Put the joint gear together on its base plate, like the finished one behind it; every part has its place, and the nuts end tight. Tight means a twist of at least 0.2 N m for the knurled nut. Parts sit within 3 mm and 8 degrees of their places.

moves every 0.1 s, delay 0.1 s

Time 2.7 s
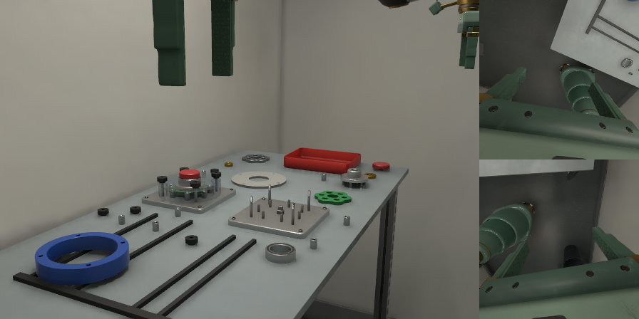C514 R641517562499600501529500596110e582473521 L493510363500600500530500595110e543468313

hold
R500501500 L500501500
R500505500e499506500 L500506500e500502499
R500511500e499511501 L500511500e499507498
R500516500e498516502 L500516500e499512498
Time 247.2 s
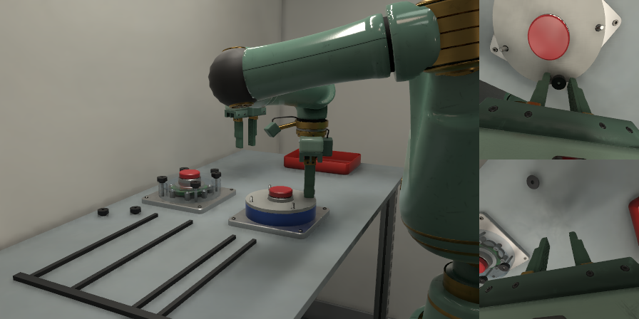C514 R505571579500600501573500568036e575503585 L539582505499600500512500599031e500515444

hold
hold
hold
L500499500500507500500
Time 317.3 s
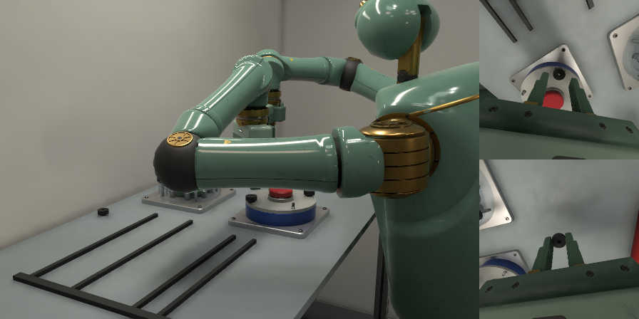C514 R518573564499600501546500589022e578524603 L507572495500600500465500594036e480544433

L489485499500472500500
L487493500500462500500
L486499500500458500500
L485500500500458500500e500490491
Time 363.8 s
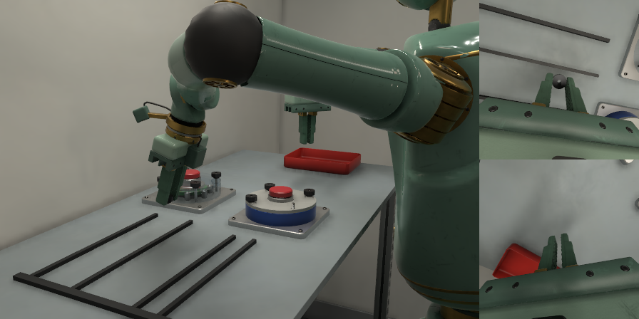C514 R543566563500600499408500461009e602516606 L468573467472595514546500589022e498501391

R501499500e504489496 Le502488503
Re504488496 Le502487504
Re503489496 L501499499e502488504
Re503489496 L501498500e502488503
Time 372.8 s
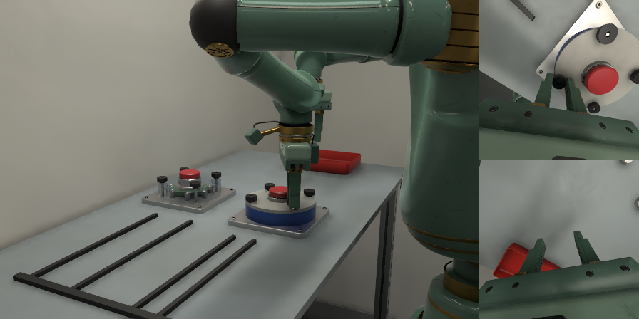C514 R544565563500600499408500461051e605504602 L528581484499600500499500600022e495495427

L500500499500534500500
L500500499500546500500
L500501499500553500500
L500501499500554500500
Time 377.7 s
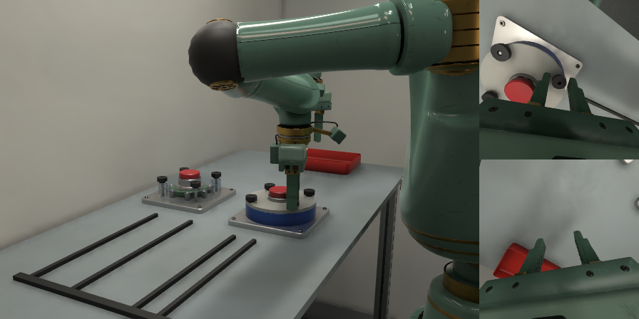C514 R544565563500600499408500461051e605504602 L527582484500600500501500400031e495505423

L501500499500446500500
L500500500500446500500e500497501
L500500500500445500500
L501499500500446500500
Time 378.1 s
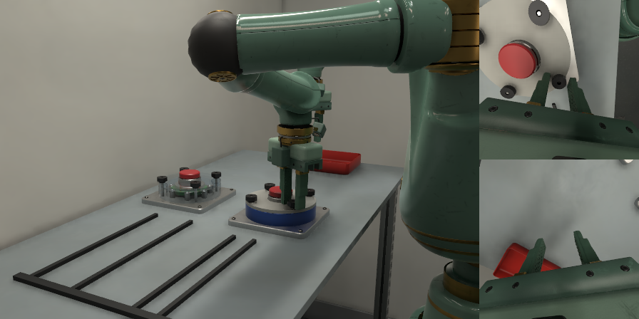C514 R544565563500600499408500461051e605504602 L527582483500600500573500431031e495503424

L500499500500445500500
L500499500500446500500
L500500500500446500500
L501500500500446500500
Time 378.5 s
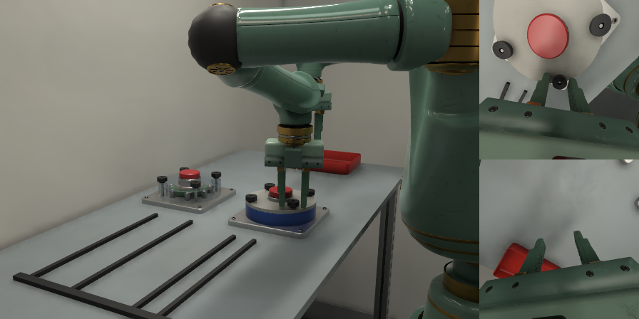C514 R544565563500600499408500461051e605504602 L527581483500600500600500506031e495500425

L501499500500446500500
L501499500500446500500
L501499500500446500500
L500500500500445500500
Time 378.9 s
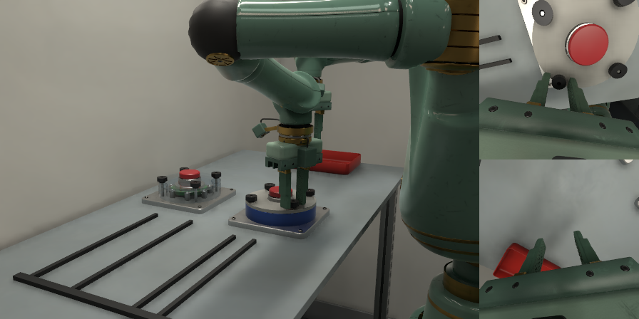C514 R544565563500600499408500461051e605504602 L528581484500600500565500576031e495496427

L500500500500451500500
L500499500500460500500
L500499500501473500500
hold
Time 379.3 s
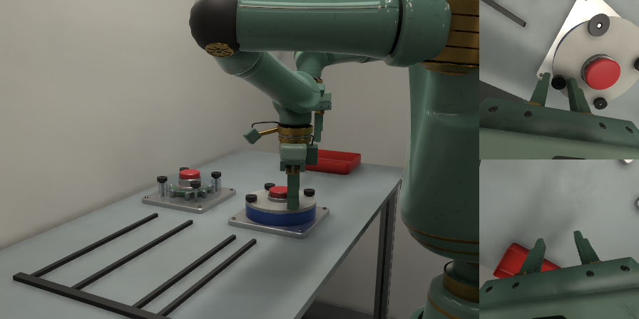C514 R544565563500600499408500461051e605504602 L528581484500600500504500600031e495494428

L501500499500497500500
hold
L501500500500500500469
hold
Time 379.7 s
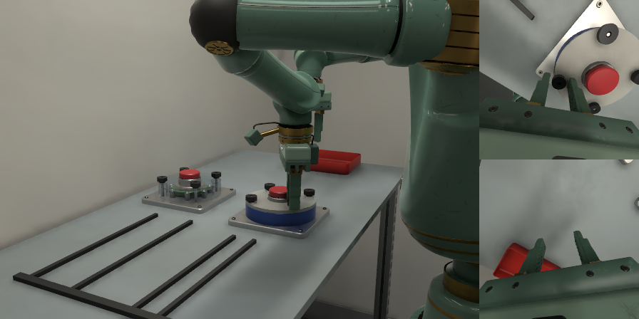C514 R544565563500600499408500461051e605504602 L528582484500600500498500600031e495494428

hold
hold
L500499500500507500500
L500499500500520500500
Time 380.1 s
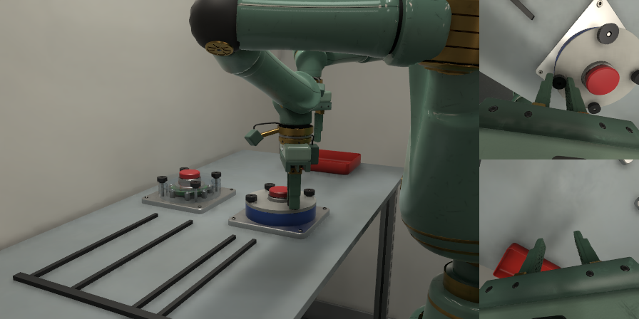C514 R544565563500600499408500461051e605504602 L528582484500600500499500600022e495494428

L500499500500534500500
L500499500500546500500e499508496
L500499500500552500500
L500499500500554500500
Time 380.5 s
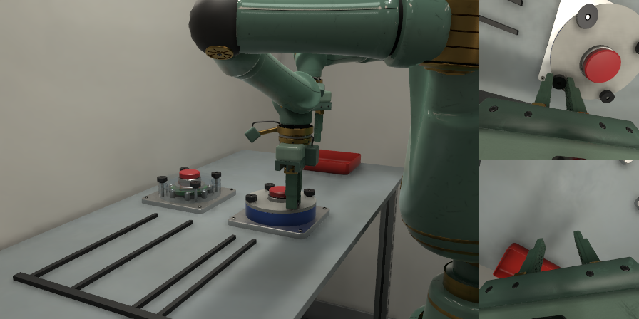C514 R544565563500600499408500461051e605504602 L528582484500600500552500586022e495497426

L500499500500554500500
L500499500500555500500
L500499500500555500500
L500499500500555500500
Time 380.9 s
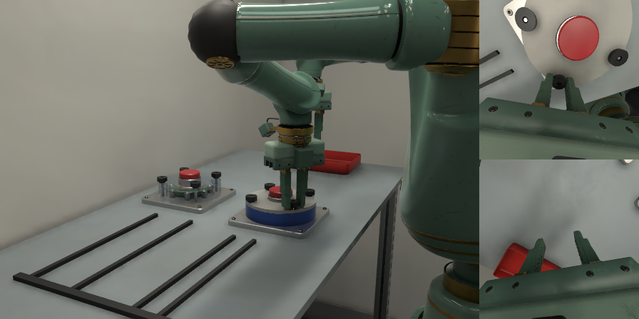C514 R544565563500600499408500461051e605504602 L528582483500600500598500521022e495500425

L500499500500554500500
L500499500500554500500
L500499500500555500500
L500499500500554500500
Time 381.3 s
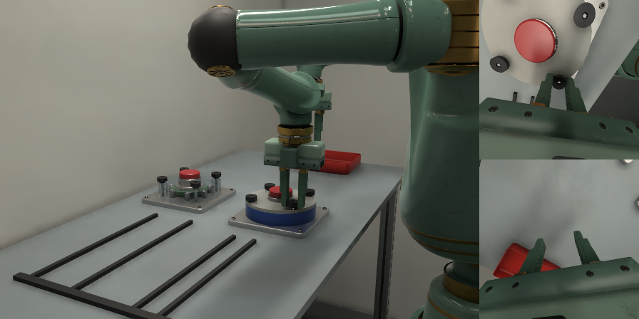C514 R544565563500600499408500461051e605504602 L527582483500600500583500444022e495502424

L500499500500554500500
L500499500500554500500
L500499500500554500500
L500499500500555500500
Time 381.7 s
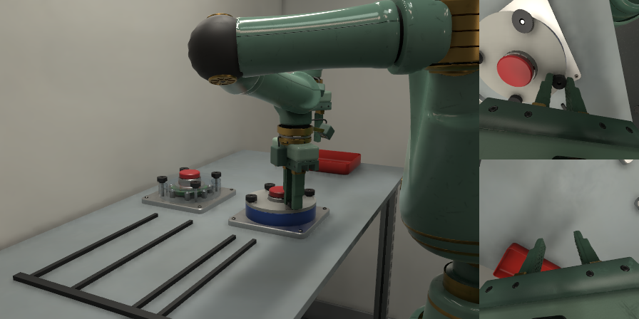C514 R544565563500600499408500461051e605504602 L527582484500600500518500402022e495505423

L500499500500555500500
L500499500500555500500
L500499500500555500500
L500499500500554500500
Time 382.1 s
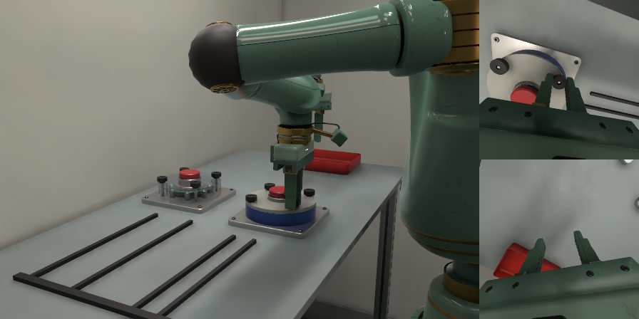C514 R544565563500600499408500461051e605504602 L527582484500600500441500419022e495508422

L500499500500554500500
L500499500500554500500
L500499500500555500500
L500499500500554500500
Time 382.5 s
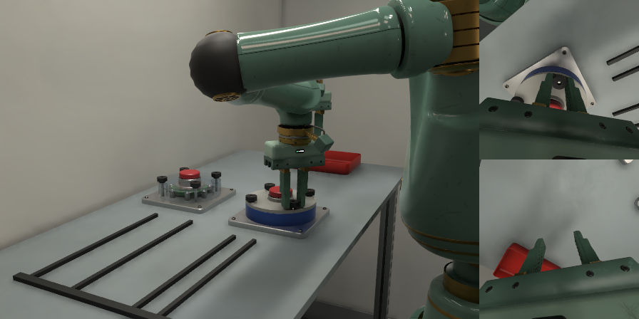C514 R544565563500600499408500461051e605504602 L527582484500600500401500487022e496511421

L500499500500549500500
L500499500500541500500e502508497
L499499500500527500500
L499499500500513500500
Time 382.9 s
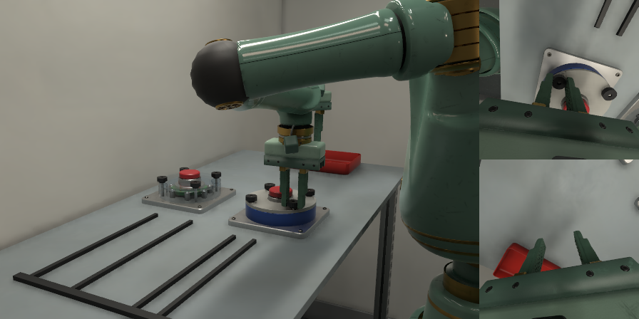C514 R544565563500600499408500461051e605504602 L528582484500600500414500551022e496514420

hold
hold
L499499500500499500514
L499499500500499500509
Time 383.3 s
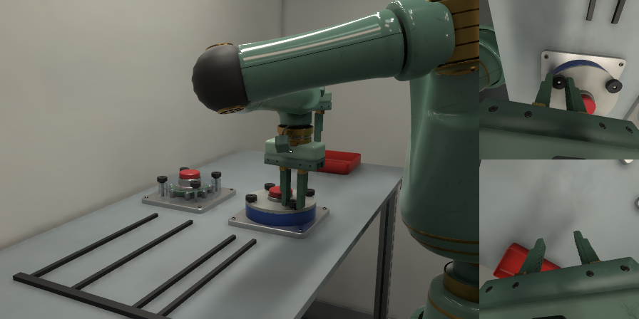C514 R544565563500600499408500461051e605504602 L528582484500600500418500557022e496514420

hold
L501500499
L501500499500497500500
L501500499500487500500
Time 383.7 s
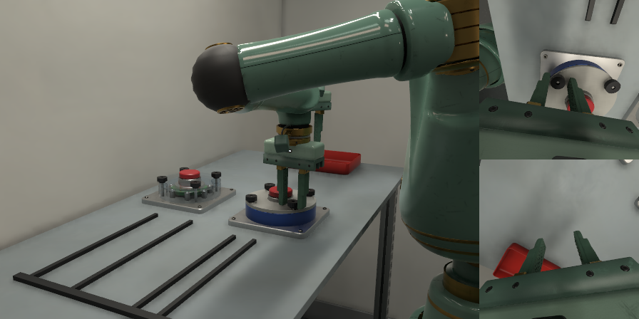C514 R544565563500600499408500461051e605504602 L527582484500600500417500556031e496514420

L501499500500474500500
L501499500500460500500
L500499500500451500500
L500500499500446500500
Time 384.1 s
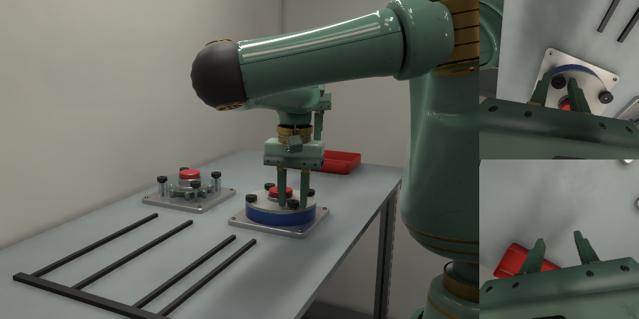C514 R544565563500600499408500461051e605504602 L527582484500600500401500514031e496512420

L501500499500445500500
L501499500500445500500
L501499500500445500500
L500499500500446500500
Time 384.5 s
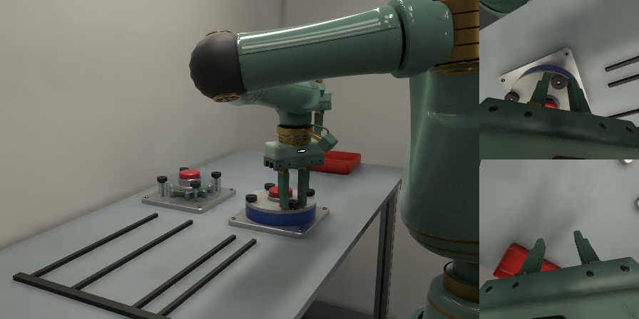C514 R544565563500600499408500461051e605504602 L527582484500600500422500438031e495509421

L501500500500446500500
L500500500500446500500
L500499500500446500500
L500499500500446500500
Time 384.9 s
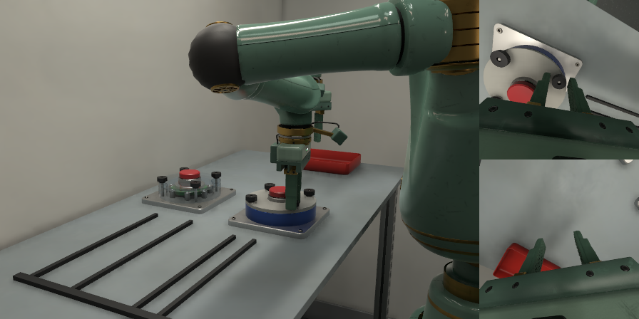C514 R544565563500600499408500461051e605504602 L527582484500600500491500400031e495506422

L500499500500446500500
L500500499500445500500
L501500499500445500500
L501499500500446500500
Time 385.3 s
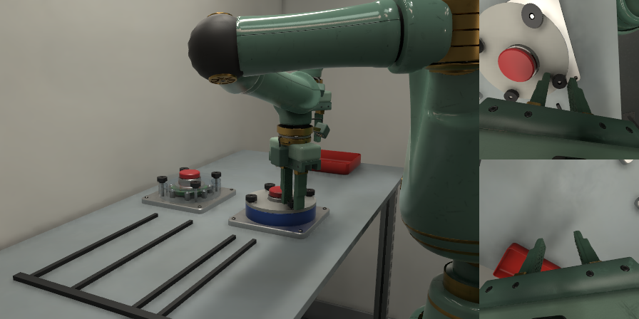C514 R544565563500600499408500461051e605504602 L527582483500600501566500425031e495503423

L500499500500446500500
L500499500500445500500
L501500500500445500500
L501500500500445499500
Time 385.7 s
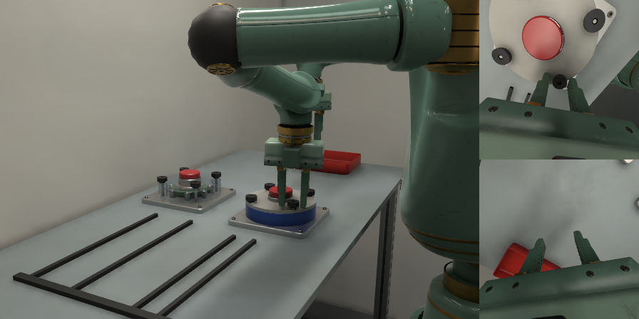C514 R544565563500600499408500461051e605504602 L527581483499600500600501495031e495500425

L500499500500446500500
L500499500500446500500
L501500500500446500500
L500500499500445500500
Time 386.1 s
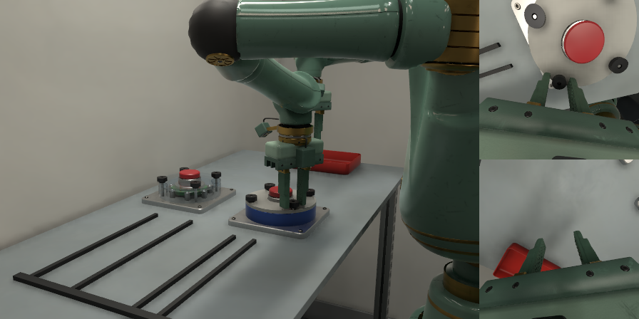C514 R544565563500600499408500461051e605504602 L528581484500600500572500569031e495497427

L501500499501448500500
L501499499501455500500
L501499500500465500500
L500499500500480500500
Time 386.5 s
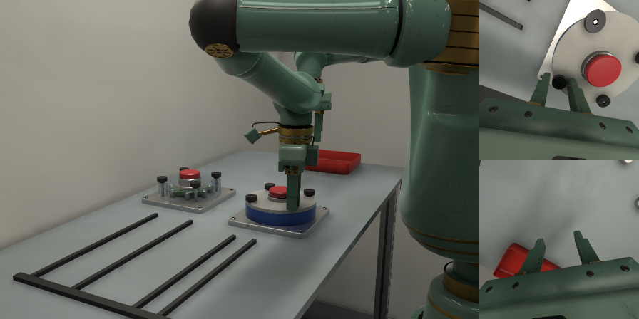C514 R544565563500600499408500461051e605504602 L528582484499600500510500600031e495494428

L500500500
hold
L501500499500500500469
hold
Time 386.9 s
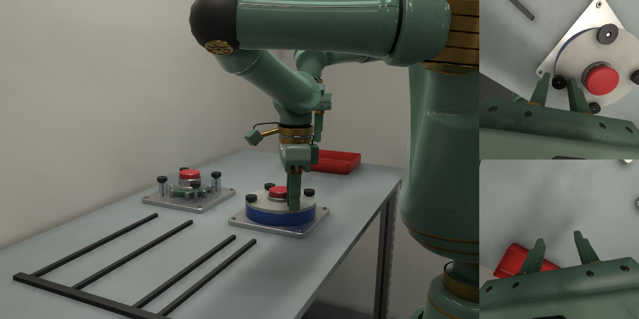C514 R544565563500600499408500461051e605504602 L528582484499600500498500600031e495494428

hold
hold
L500499500500503500500e499504498
L500499500500514500500
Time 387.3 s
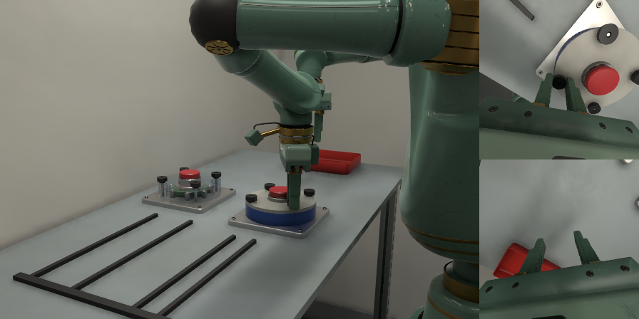C514 R544565563500600499408500461051e605504602 L528582484499600500499500600023e495495428

L500499499500527500500
L500499500500539500500
L500499500500549500500
L501499500500554500500
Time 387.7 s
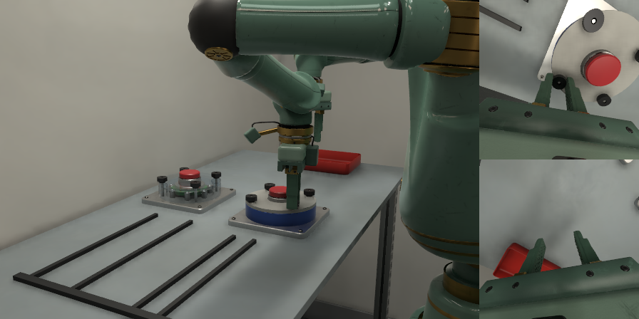C514 R544565563500600499408499461051e605505602 L528582484500600500543500590023e495497426

L501500500500554500500
L500499500500555500500
L500499500500554500500
L500499500500554500500
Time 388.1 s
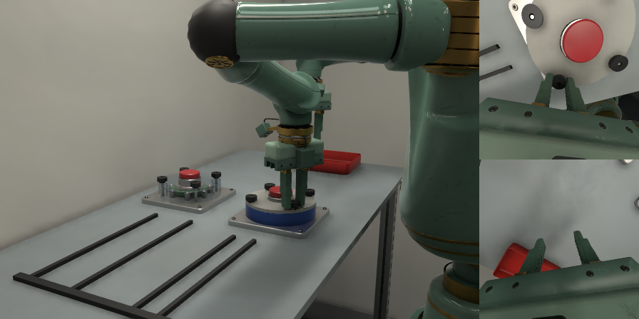C514 R544565563500600499408500461051e605505602 L528582483500600500595500532023e495499425

L500499500500555500500
L500499500500554500500
L500499500500554500500
L500500500500554500500
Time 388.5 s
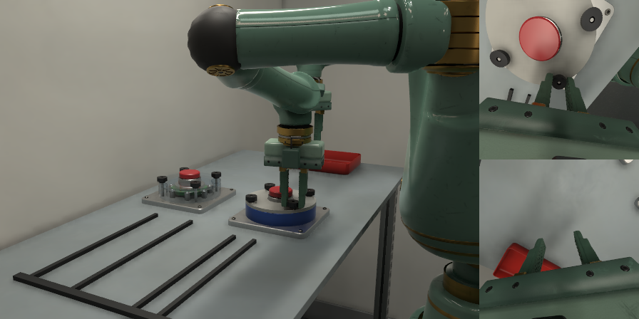C514 R544565563500600499408500461051e605505602 L527582483501600500588500453023e495502424

L500500500500554500500
L500500500500554500500
L500500500500555500500
L500500500500555500500
